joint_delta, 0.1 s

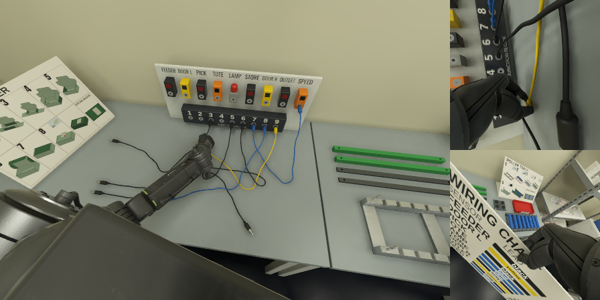R joints 42 113 -43 66 108 -72 -7, 288 -726 1273, -16 11 -98, 83 -52 -19, 0, tips 12 34 104, 17 43 105, 3 43 104, -10 41 102, -23 41 92. L joints 6 22 -22 85 -30 -46 9, 541 318 862, 27 69 -67, -94 33 -3, 1, tips 12 -29 105, 14 -50 106, 6 -37 54, -8 -34 48, -18 -34 43. Torso joints 872. Base. Head 23 54. Camera 119 26 1532, 53 23 -81, 39 -92 0

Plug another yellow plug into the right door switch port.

R500501501500500499500500t501529484i499478487m501494497r500496498l500500500 L489481492523479475501499t502484494i501515494m500500500r499499499l500500500 B500500500
